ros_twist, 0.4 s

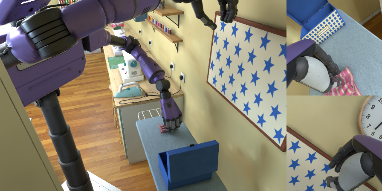R 789 507 1717, 37 37 -85, 60 60 53, 31, tips 26 54 218, 37 110 219, 7 110 219, -22 111 213, -48 114 191. L 520 535 907, 0 2 -100, -74 68 1, 0, tips 26 -66 218, 37 -95 221, 7 -90 220, -22 -93 213, -48 -94 191. Camera 1003 -496 1944, -47 70 -54, 85 52 -6

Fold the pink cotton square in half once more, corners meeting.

right_twist: {linear: {x: 0.000, y: 0.000, z: 0.000}, angular: {x: 0.00, y: 0.00, z: 0.00}}
right_gripper: {position: 0.031}
right_thumb: {thumb_x: 0.000, thumb_y: 0.000, thumb_z: 0.000}
right_index: {index_x: 0.000, index_y: 0.000, index_z: 0.000}
right_middle: {middle_x: 0.000, middle_y: 0.000, middle_z: 0.000}
right_ring: {ring_x: 0.000, ring_y: 0.000, ring_z: 0.000}
right_little: {little_x: 0.000, little_y: 0.000, little_z: 0.000}
left_twist: {linear: {x: -0.003, y: 0.000, z: -0.002}, angular: {x: 0.00, y: 0.00, z: 0.00}}
left_gripper: {position: 0.000}
left_thumb: {thumb_x: 0.002, thumb_y: -0.031, thumb_z: -0.010}
left_index: {index_x: -0.001, index_y: 0.019, index_z: -0.007}
left_middle: {middle_x: 0.002, middle_y: 0.006, middle_z: -0.005}
left_ring: {ring_x: 0.000, ring_y: 0.008, ring_z: 0.000}
left_little: {little_x: 0.000, little_y: 0.000, little_z: 0.000}
